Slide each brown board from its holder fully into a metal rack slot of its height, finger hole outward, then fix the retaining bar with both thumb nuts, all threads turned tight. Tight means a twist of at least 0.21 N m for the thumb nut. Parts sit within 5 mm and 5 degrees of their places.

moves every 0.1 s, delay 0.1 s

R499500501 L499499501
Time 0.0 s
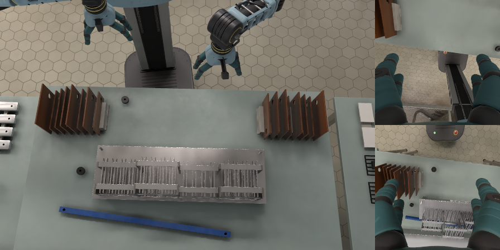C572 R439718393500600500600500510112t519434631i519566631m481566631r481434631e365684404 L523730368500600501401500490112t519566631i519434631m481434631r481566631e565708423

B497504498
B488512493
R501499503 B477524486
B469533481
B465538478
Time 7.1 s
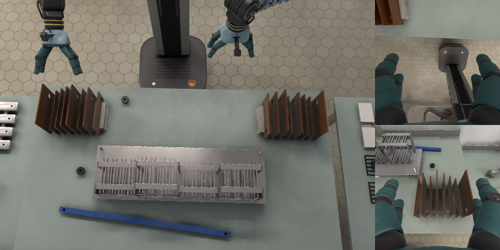C572 R389748377497557418400500503112t519434631i519566631m481566631r481434631e359756480 L534730386500600501400500500112t519566631i519434631m481434631r481566631e581708436

Re546549479
Re549544478
Re539531482
hold
hold
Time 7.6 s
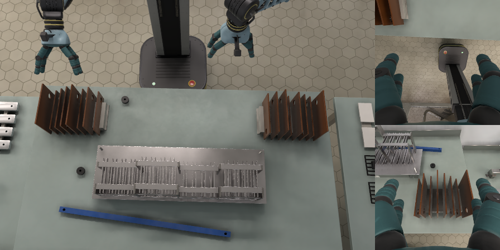C572 R390748377498557418400500503112t519434631i519566631m481566631r481434631e375772473 L534730385500600501400500500112t519566631i519434631m481434631r481566631e581708436

hold
hold
hold
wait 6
L499500501499500501500
L498503499499502503500
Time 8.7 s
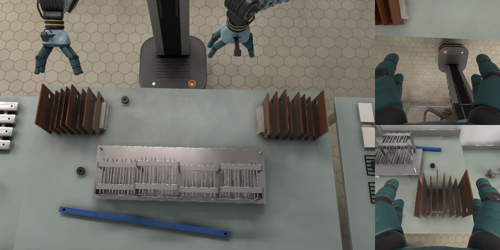C572 R390748377497557418400500503112t519434631i519566631m481566631r481434631e376772473 L534730385500600500400500500112t519566631i519434631m481434631r481566631e581708436

L495507496498503505500e501512499
L492511494496505508500e501519498
L490515491494506511500e503526500
Re500501497 L490518488492507514500e504533502
L491520485490506517500e505539505
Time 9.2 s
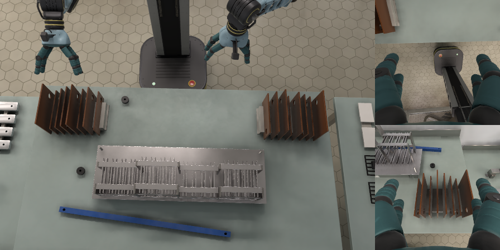C572 R390748377497557418400500503112t519434631i519566631m481566631r481434631e376773472 L531735382488599495401488507112t519566631i519434631m481434631r481566631e582715436

L494521483488505518500e506544509
L500522481485504519500e508546515
L508522480483502518500e508549520
L518521479481499517500e510548527
L529520479479496514500e510546532
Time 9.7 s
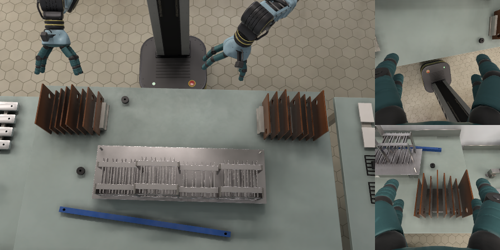C572 R390748377497557418400500503112t519434631i519566631m481566631r481434631e376772473 L530743373463590477408466517112t519566631i519434631m481434631r481566631e585734442

L540519481477492511500e510544538
L551518484476490506500e510540543
L561516488477488501500e510534546
L568513493478487496500e509526547
L571510498479487491500e509520547
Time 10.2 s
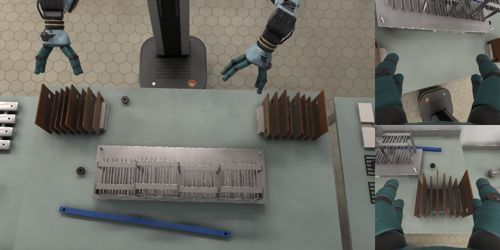C572 R390748377497557418400500503112t519434631i519566631m481566631r481434631e376773473 L551750366460574445409463517112t519566631i519434631m481434631r481566631e589749460

L572507504480487487500
L569503508482488485500
L564499511485489483500e507504540
L556496512487490483500e506499534
L547494512490492484500e506496529
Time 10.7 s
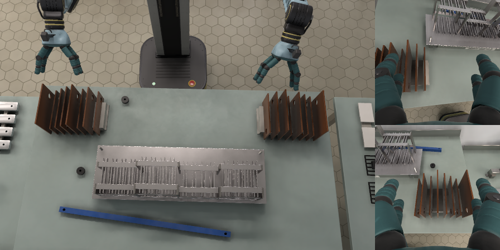C572 R390748377497557418400500503112t519434631i519566631m481566631r481434631e376773473 L579751368484563424402485509112t519566631i519434631m481434631r481566631e592753477

L537493511492494486500e505495523
L527493509495496489500e503496516
L517495506497497493500e502497510
Le501498505
hold
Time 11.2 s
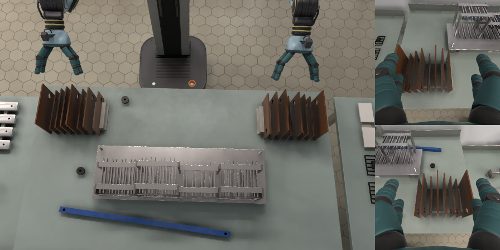C572 R390748377497557418400500503112t519434631i519566631m481566631r481434631e376772473 L591749371497558419400499503112t519566631i519434631m481434631r481566631e593752484

L500499502
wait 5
L499499502
hold
hold
hold
Rt500506500i500494500m500494500r500506500 L499506501t500494500i500506500m500506500r500494500
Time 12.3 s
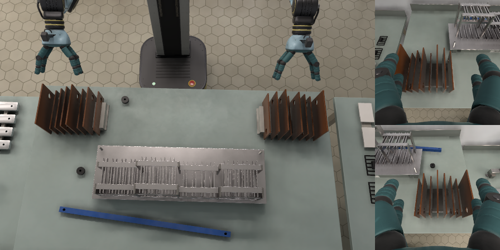C572 R390748377497557418400500503112t519434631i519566631m481566631r481434631e376772473 L591749371497558419400500503112t519566631i519434631m481434631r481566631e593752484

Rt500512500i500488500m500488500r500512500 L499513501500500499500t500488500i500512500m500512500r500488500
Rt500512500i500488500m500488500r500512500 L500520501t500488500i500512500m500512500r500488500
Rt500511500i500489500m500489500r500511500 L501524501t500489500i500511500m500511500r500489500
Rt500511500i500489500m500489500r500511500 L500528501500499499500t500489500i500511500m500511500r500489500
Rt500511500i500489500m500489500r500511500 L499530501t500489500i500511500m500511500r500489500
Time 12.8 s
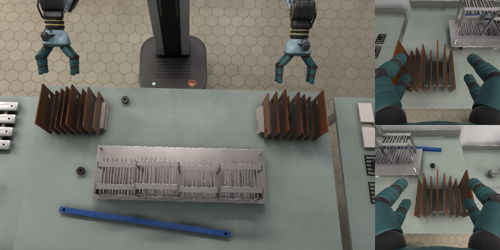C572 R390748377497557418400500503083t519451631i519551632m481551632r481449631e376772473 L591756371498558419400501503084t519549631i519449631m481449631r481551631e591756486

Rt500511500i500489500m500489500r500511500 L498531500500499499500t500489500i500511500m500511500r500489500
Rt500511500i500489500m500489500r500511500 L498531500t500489500i500511500m500511500r500489500
Rt500511500i500489500m500489500r500511500 L499534500500500499500t500489500i500511500m500511500r500489500e493509507
Rt500512500i500489500m500489500r500511500 L500536499t500488500i500511500m500511500r500489500e493509507
Rt500512500i500488500m500488500r500512500 L500537498t500488500i500512500m500512500r500488500e493509505
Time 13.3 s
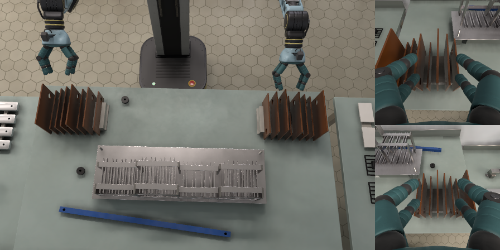C572 R390748377497557418400500503050t519468631i519535632m481535632r481465632e376772473 L591770371499558419400502502050t519532631i519465632m481465632r481535632e588760489

Rt500513500i500488500m500488500r500512500 L500536498t500487500i500512500m500512500r500488500e493509503
Rt500513499i500487499m500487499r500513499 L500532498t500487500i500513500m500513500r500487500e493508502
Rt500506499i500487499m500487499r500513499 L500526499t500494499i500513499m500513499r500487499e494507501
Rt500506500i500494500m500494500r500506500 L500524500501499499500t500494499i500506499m500506499r500496500e496505501
Ri500495500m500495500r500505500 L503523498t500497500i500506500m500506500r500498502e497505500
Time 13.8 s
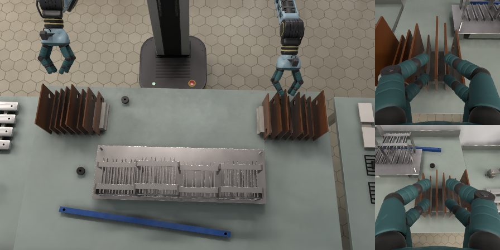C572 R388748379497557418400500503018t519483631i519518631m481518631r481482631e376772473 L589778371499556417400501502018t519516631i519482631m481482631r481515628e586762490

R505501496501500500500t500502500i500496499m500496499r500504499 Li500504500m500504500r500501503
Rt500509496i500484494m500484494r500516494
Rt500503499i500495499m500495499r500505499
R505500495t500507497i500490496m500490496r500510496
Rt500495502i500506503m500506503r500494503
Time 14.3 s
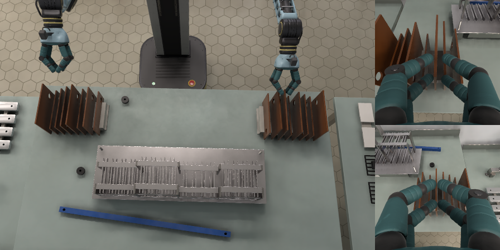C572 R388748379498557418400501503001t519491629i519508629m481508629r481492628e376772472 L589778371499556417400501502012t519514631i519486631m481486631r481514628e586763490

Lt500498499i500502499m500502499r500505503
R506500493t500495502 Lt500495498i500507497m500507497r500500501
R507500492 Lt500492497i500511496m500512496r500495500
R507500491 Lt500491496i500514494m500514494r500491499
R507500491 Lr500491500
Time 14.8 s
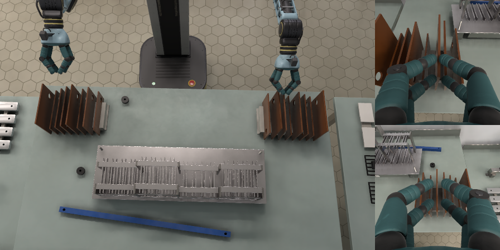C572 R389748378498557418400501503011t519486631i519514631m481514631r481486631e376772471 L590780371499558418400501501000t519507629i519494628m481494628r481512626e586763490

Lt500507502i500492503m500491503r500502506
Lt499509504m500489504r500504506
Lt499510505m500488505r500504505
Lm500495502r500501502
Lt499500500m500499500r500501500
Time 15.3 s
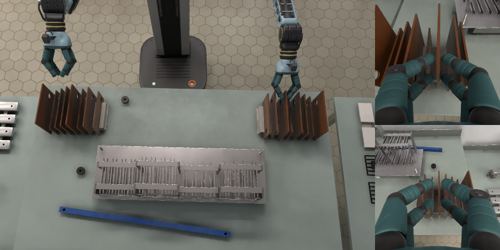C572 R391748376497558418400500503011t519486631i519514631m481514631r481486631e376772471 L591784369500558419400502501012t519516632i519487631m481484632r481514632e585764490

Lt500498499m500502499r500501499
hold
hold
hold
Lt500494500i500504500m500505500r500495500
R500500501
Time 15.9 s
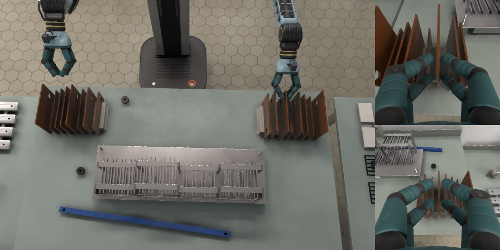C572 R391748376497558418400500503011t519486631i519514631m481514631r481486631e376772471 L591783369500558418400502501011t519514631i519487631m481486631r481513631e585763490

Lt500494500i500504500m500505500r500495500
Lt500494500i500504500m500505500r500495500
R500502501 L499495500t500499500i500499500m500505500r500499500
R500507501 L499487499t500491496i500513494m500513494r500487494
R499518501 L499474495t500482489i500528483m500527483r500473483
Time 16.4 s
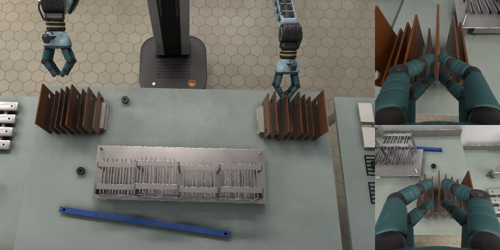C572 R391748376497558418400500503011t519486631i519514631m481514631r481486631e377773471 L591783369500558419400502501003t519508632i519489631m481491632r481509632e585763490

R499531501 L499458490499501501500t500474482i500538472m500537471r500463471
R499543501 L499444484t500475483i500536473m500535473r500464473
R500550502 L498433476t500476484
R501548503e512509533 L494432472499500500500
R501538503 L488437472
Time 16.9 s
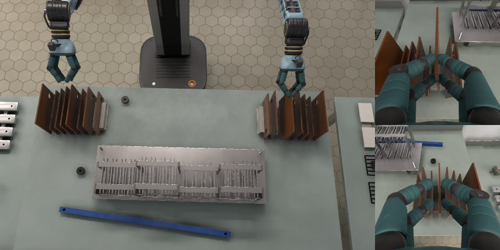C572 R391763376497558418400500503011t519486631i519514631m481514631r481486631e381777483 L590764363499558418400501502000t519506630i519491630m481493631r481507630e591756479

R500525503 L475450478
L455469487e500488472
R499505502 L436488494
L423506498
L417521499
